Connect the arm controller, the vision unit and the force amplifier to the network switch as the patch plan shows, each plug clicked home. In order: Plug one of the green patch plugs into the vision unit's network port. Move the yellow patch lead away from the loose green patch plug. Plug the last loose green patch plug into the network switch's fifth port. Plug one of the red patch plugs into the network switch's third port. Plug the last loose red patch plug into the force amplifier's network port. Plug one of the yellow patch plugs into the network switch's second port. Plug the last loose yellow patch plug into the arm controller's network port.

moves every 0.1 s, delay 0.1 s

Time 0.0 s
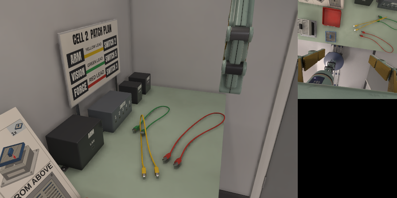C525 R538540358502600500532499595176e589363305

hold
R501502505500500501500
R501505514501500503500
R503509527502500506500
R505512537503500508500
R505515545503500510500
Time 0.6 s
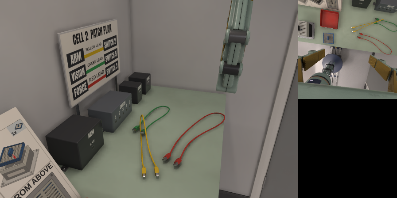C525 R539542366497600501532500595176e590364309

R505516549504500512500
R505516550505501512500
R507513546505501511500
R506512542505500510500
R506512541505500509500
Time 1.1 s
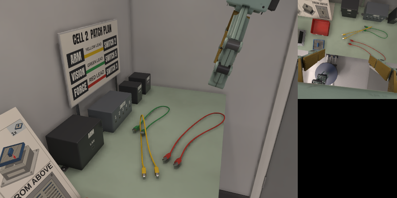C525 R541550388480598505532502595176e594370326

R505512540505501509500
R505512540505501510500
R505513543505501511500
R504514546505501511500
R504513547505500511500
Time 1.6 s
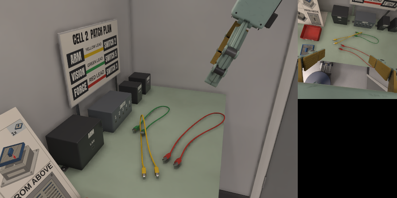C525 R545558411463592511532501595176e600378343

R504511546506500511500
R505509540505501510500
R503508533504501508500
R501505523503501506500
R500502515503501504500
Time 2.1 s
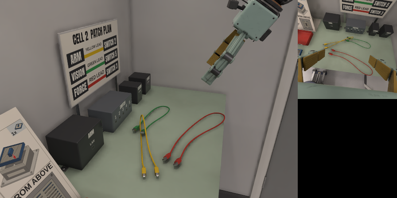C525 R547563430450585515531501595176e606389361

R500500506
hold
R500500500
hold
hold
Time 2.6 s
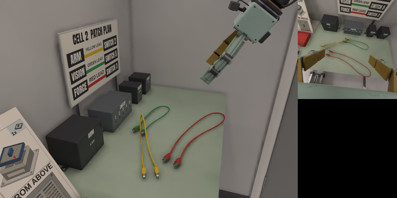C525 R547564433448583518532500595176e608391363

B506500500
B517500500
B531500500
B544500500
B553499500
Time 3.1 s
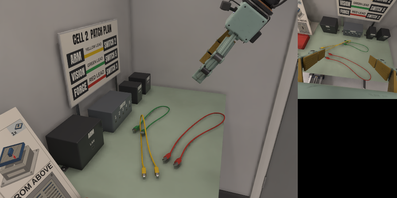C525 R539564436447583518532500595176e602391365

B558499500
B558500500
B555500500
B547499500
B536499500
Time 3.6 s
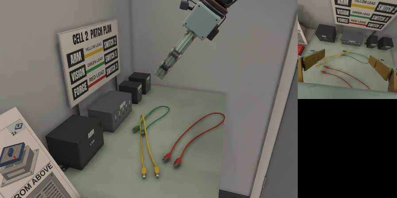C525 R513564445448583518532500595176e574391374

B523500500
hold
hold
hold
hold
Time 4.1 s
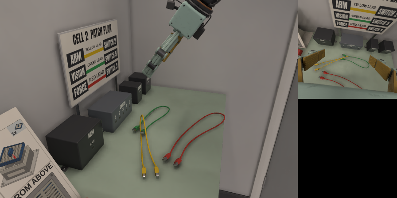C525 R504564448448583518532500595176e563391378

hold
hold
hold
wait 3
R500502500
R500506500e500506500
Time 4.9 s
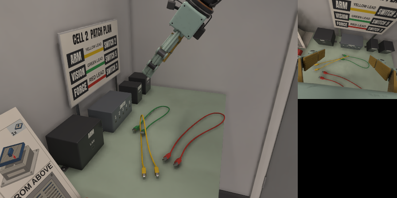C525 R503564448448583518532500595176e564391378

R500513500e500513499
R500520500e500520500
R500525500e499524502
R500527500e499525503
R500525500e499524502
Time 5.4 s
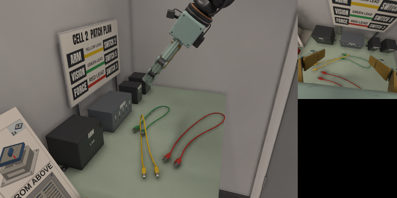C525 R503571448448583518532500595176e564399379

R500521500e500521500
R500520500e500520499
R500521500e500521499
R500522500e500522500
R500521500e500521500
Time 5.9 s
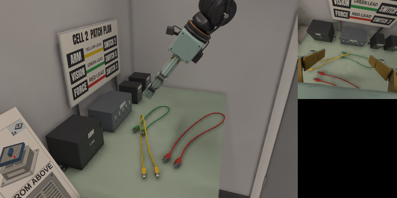C525 R503584448448583518532500595176e564411379

R500520500e500520500
R500519500e500520499
R500521500e500521499
R500519500e500520498
R500514500e501516496
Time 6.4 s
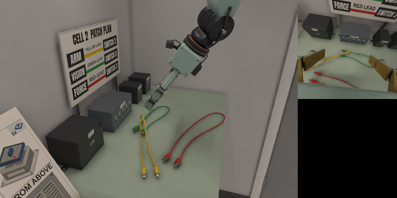C525 R503595448447583518532500595176e564422379

R500506500e501508496
hold
hold
hold
hold
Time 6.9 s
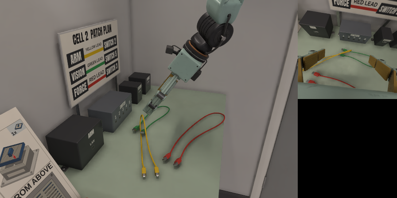C525 R503599448447583518532500595176e564426378

R498501500500497499460
R497502500500493498460
R494504500500489497460
R492504500500486496460
R491504500500484495460
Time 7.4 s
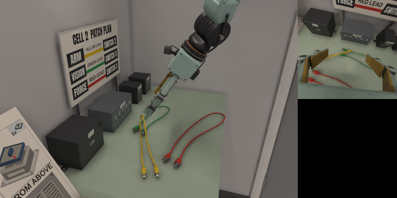C525 R502600448448584513523499597149e563428379

R491504500500482495460
R491504500501482495460
R490504500501482495460
R490503499501482495460
R490505500501482495460
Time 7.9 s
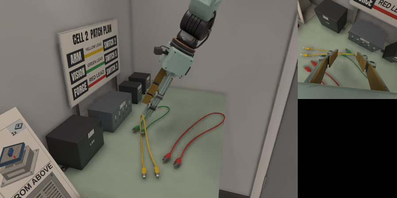C525 R497601448454589498491497600077e558433383

R490505500502482495460
R490504501502482495471
R490503500502482496500
R490504500502481496500
R490504500502481495500
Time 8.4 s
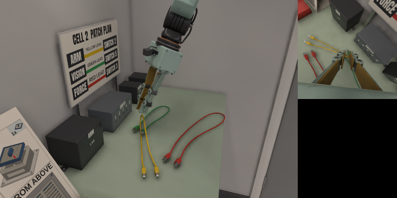C525 R492603448465593487458497591019e550438386

R490504500503482495500
R490506500503482495500
R491505499503482496500
R490504500503483496500
R492503500503485496500
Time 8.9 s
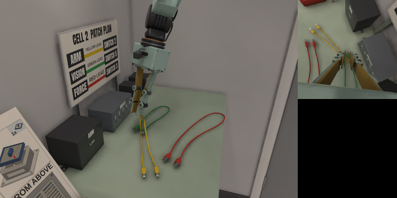C525 R487605449477596482432498573019e541444387

R493503500502488497500
R494503500502490498500
R496501500502493498500
R497501499501496499500
hold
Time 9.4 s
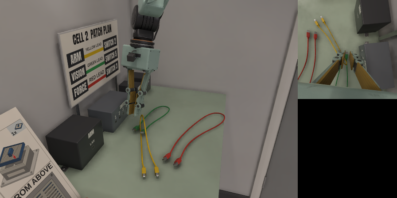C525 R483607448487597481416500554019e535447387

hold
R500499500500500500500
hold
R500500500
hold
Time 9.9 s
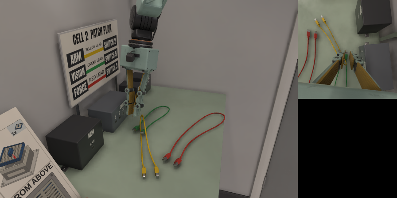C525 R483607448488597481415500553019e534447387

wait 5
R500506499497499500505
R500513498494498499500
R499522499490498499500
R498526497489497499500
R499527498491498499497
